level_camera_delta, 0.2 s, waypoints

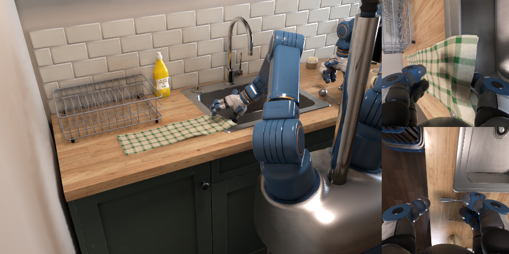R 583 557 1361, -3 100 8, -39 -9 92, 50, tips 0 -37 116, 15 36 117, -15 36 117. L 95 663 1301, -78 62 7, 62 74 27, 61, tips 0 43 116, 15 -40 117, -15 -41 117. Camera 1604, -2 48 88, 100 5 0

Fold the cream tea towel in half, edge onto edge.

R500500500500500500499t500500500i500500500m500500500 L502500501500500500495t500500500i500505500m500505500
